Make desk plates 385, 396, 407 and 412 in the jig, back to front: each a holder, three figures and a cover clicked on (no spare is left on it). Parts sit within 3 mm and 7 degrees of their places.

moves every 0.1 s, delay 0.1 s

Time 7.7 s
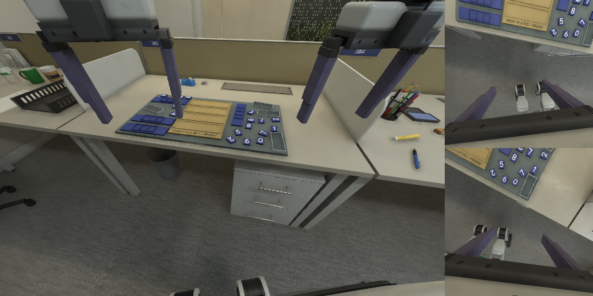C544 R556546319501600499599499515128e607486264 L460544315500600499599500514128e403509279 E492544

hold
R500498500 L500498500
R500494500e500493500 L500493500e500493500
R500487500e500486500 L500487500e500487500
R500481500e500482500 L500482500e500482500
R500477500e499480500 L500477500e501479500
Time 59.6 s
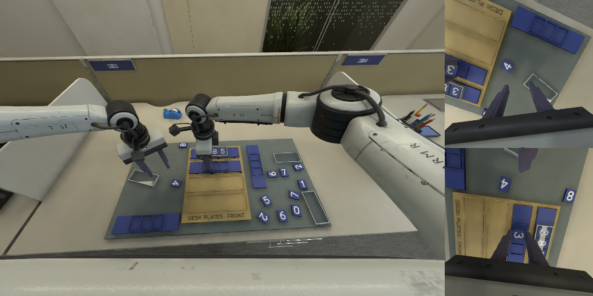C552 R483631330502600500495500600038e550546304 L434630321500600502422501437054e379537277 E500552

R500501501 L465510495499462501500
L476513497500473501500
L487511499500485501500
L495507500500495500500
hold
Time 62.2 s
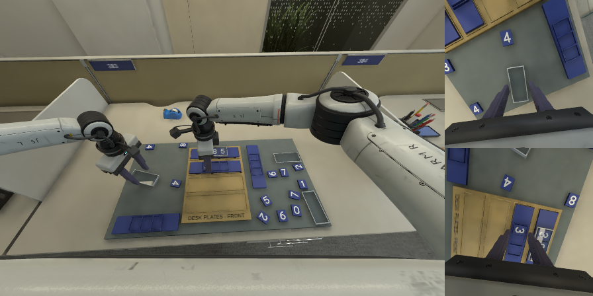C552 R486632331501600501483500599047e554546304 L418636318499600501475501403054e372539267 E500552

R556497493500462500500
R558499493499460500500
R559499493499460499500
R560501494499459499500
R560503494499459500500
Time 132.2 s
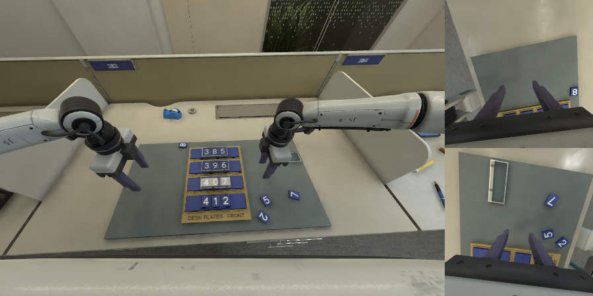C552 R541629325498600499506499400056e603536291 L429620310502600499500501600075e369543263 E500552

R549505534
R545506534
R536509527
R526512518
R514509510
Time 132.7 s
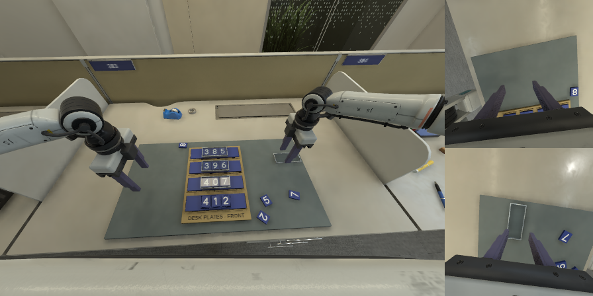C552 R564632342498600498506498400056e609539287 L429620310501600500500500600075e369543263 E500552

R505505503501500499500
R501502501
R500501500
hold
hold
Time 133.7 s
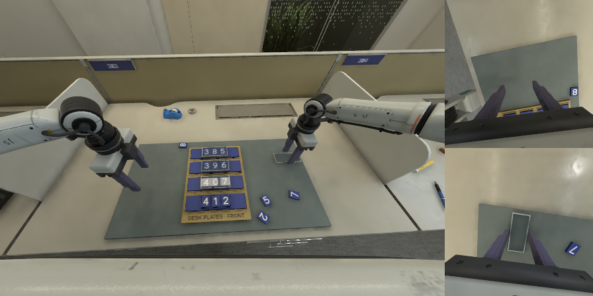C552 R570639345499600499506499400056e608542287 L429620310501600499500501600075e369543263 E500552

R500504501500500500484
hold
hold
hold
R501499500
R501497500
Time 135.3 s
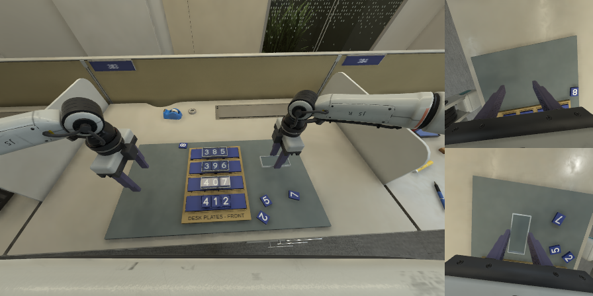C552 R548629332499600499506499400049e605537289 L429620310501600499500501600075e369543263 E500552

R451499467e475497516
R452501468
R453502469
R452503469
R450503468
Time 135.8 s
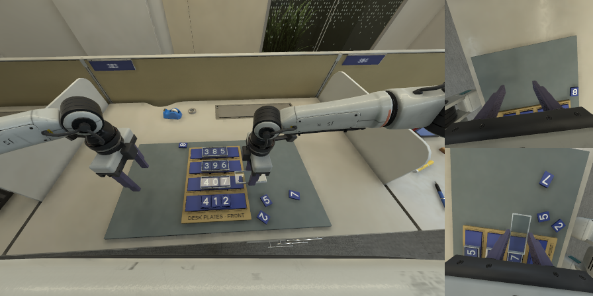C552 R521629314499600499506499400049e590537298 L429620310501600499500501600075e369543263 E500552

R449503469
R452504471
R463505477
R476506483
R488505491
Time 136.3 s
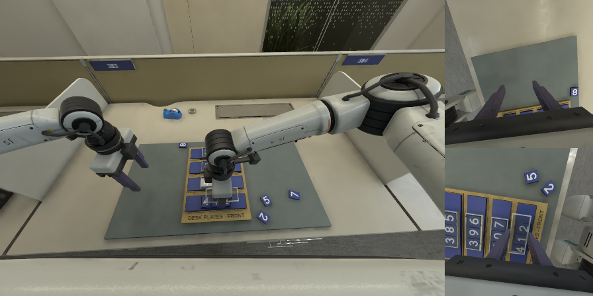C552 R496631298499600499506499400049e567541304 L429620310501600499500501600075e370543263 E500552

R496503497
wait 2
R500500500
hold
R500501500
R499504500e496499500
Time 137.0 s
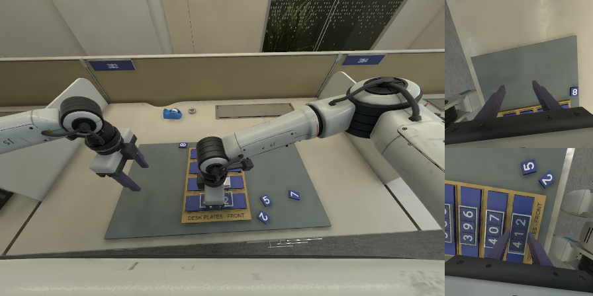C552 R492632295499600499506499400049e564543305 L429620310501600499500501600075e369543263 E500552

R498507500
R498507501
R499505501
R501504501
R501504500
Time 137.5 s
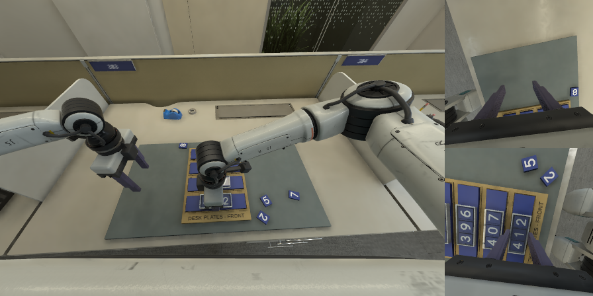C552 R492636295499600499506499400049e563544304 L429620310501600499500501600075e369543263 E500552

R500505500
R500505500
R500505500
R500507499
hold
hold
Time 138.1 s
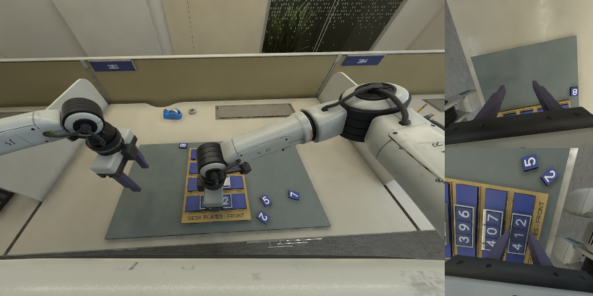C552 R492637295499600499506499400049e562545305 L429620310501600500500500600075e369543263 E500552

R500504499
R500501499
R501499499
R501498499
hold
R500498500
hold
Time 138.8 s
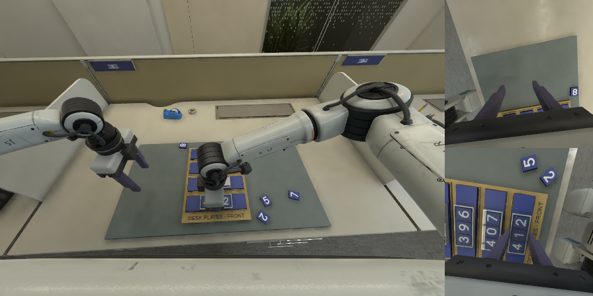C552 R492637295499600499506499400049e563545304 L429620310501600499500501600075e369543263 E500552

hold
R499500501
hold
hold
R500500500
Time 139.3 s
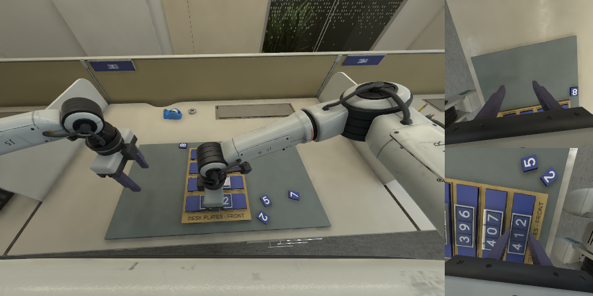C552 R492637295499600499506499400049e563545304 L429620310501600499500501600075e369543263 E500552

hold
R500500500500499500515
R500500500500499500506
hold
hold
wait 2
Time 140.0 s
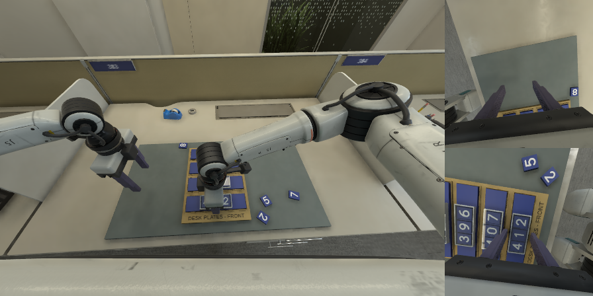C552 R492637295499600499507499400061e563545304 L429620310501600499500501600075e369543263 E500552

R500499500
R500492500
R500482501
R500465502
R503451502500501500520
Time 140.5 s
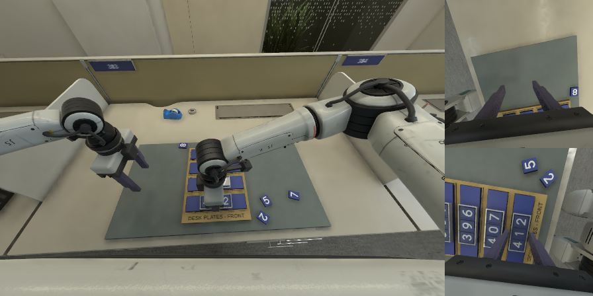C552 R492633295499600499507499400055e563542305 L429620310501600499500501600075e369543263 E500552

R513450506
R524458511500501500500
R534474517499502500500
R540490520499502499500
R540499521500502499500
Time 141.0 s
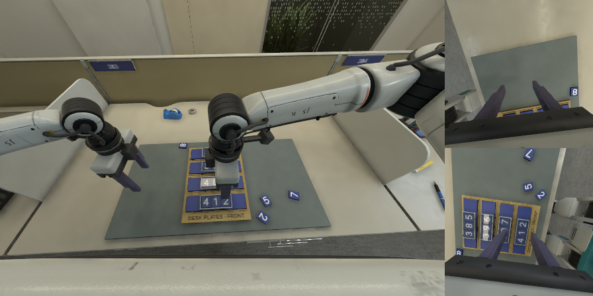C552 R502610300498600500505500400075e576530303 L429620310502600499500501600075e369543263 E500552

R538502520
R531501516500501500500
R522500510
R512500505500501499500
hold
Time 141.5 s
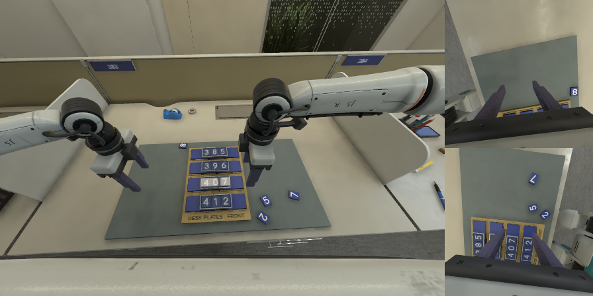C552 R520610310498600499502499400075e594530296 L429620310501600499500501600075e369543263 E500552

hold
hold
hold
hold
hold
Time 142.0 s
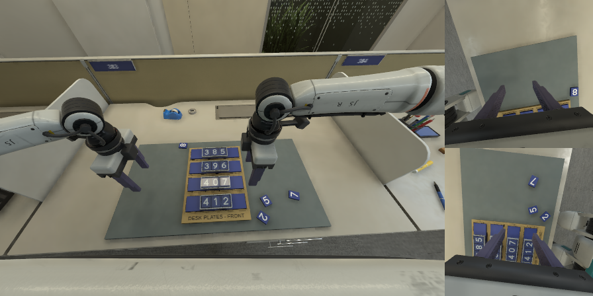C552 R521610310499600499502499400075e594530296 L429620310501600499500501600075e369543263 E500552

hold
hold
hold
hold
hold
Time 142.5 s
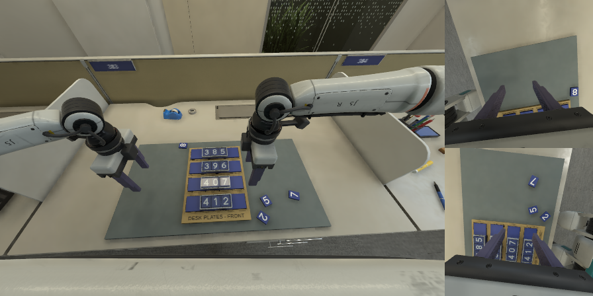C552 R521610310499600499502499400075e594530296 L429620310501600499500501600075e369543263 E500552

done
